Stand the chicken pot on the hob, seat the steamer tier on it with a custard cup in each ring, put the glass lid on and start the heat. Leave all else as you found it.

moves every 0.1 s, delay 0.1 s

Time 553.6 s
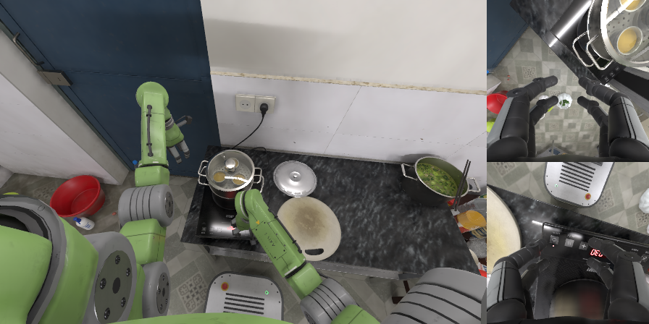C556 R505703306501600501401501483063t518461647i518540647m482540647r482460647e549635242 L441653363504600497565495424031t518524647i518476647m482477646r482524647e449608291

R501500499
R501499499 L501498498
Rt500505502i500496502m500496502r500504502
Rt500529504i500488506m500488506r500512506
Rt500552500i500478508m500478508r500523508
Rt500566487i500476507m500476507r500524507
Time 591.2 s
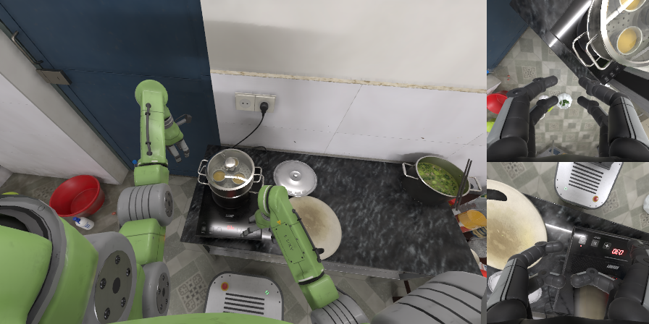C556 R522694306502600501401502484091t518487634i518594635m482511608r482489608e553635235 L441651363504600497565495424031t518524647i518476647m482477646r482524647e449607291

Ri500506496
Rt500501500i500506495
hold
hold
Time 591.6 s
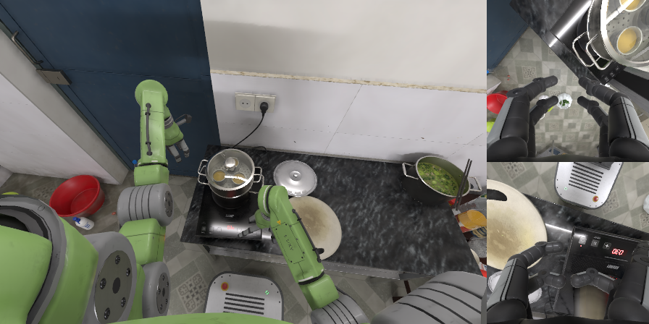C556 R522694306502600501401502484100t518488633i518603629m482511608r482489608e553635235 L441651363504600497565495424031t518524647i518476647m482477646r482524647e449607291

Ri500504496
Ri500505495
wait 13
Ri500501500
Ri500494506
Ri500486511
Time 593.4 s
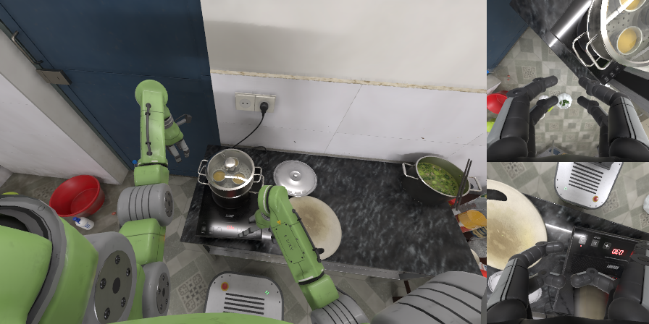C556 R522694306502600501401502484098t518488633i518602630m482511608r482489608e553635235 L441651363504600497565495424031t518524647i518476647m482477646r482524647e449607291

Ri500486510
Ri500488508
Ri500494504
Ri500494503
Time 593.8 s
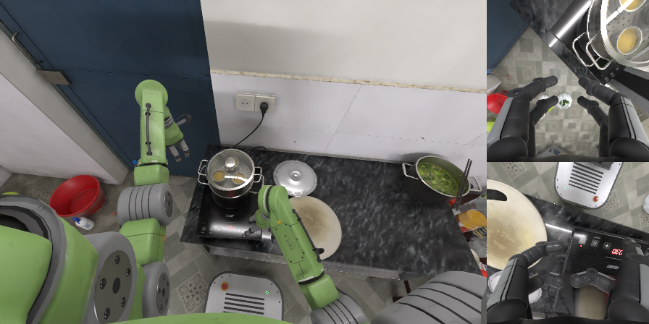C556 R522694306502600501401502484083t518488633i518587641m482511608r482489608e553635235 L441651363504600497565495424031t518524647i518476647m482477646r482524647e449607291

Ri500495502
Ri500497501
Ri500496501
Ri500494502
Rt500499500
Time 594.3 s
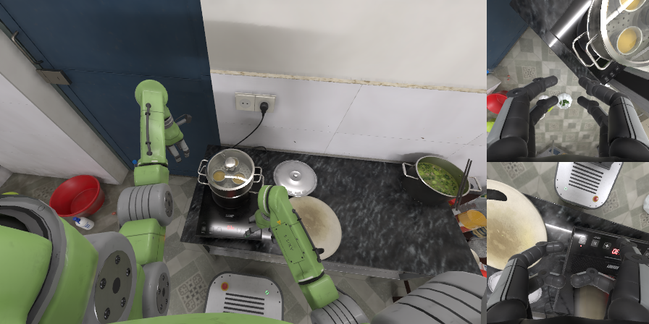C556 R522694306502600501401502484076t518488633i518580644m482511608r482489608e553635235 L441651363504600497565495424031t518524647i518476647m482477646r482524647e449607291

Ri500494502
Ri500494501
Ri500494501
Ri500495501
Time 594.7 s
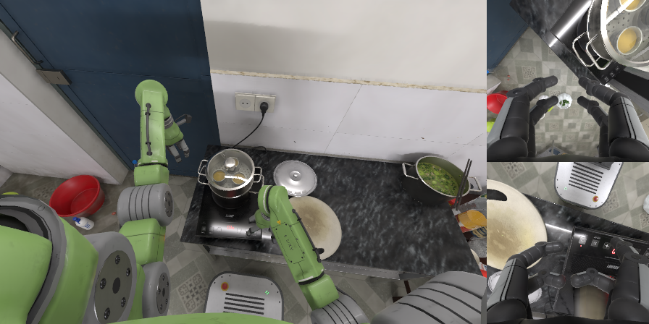C556 R522694306502600501401502484069t518487633i518572646m482511608r482489608e553635235 L441651363504600497565495424031t518524647i518476647m482477646r482524647e449607291

hold
Rt500500501
hold
R500500501
R499501504501501498500t500500501
R497502506501501497500
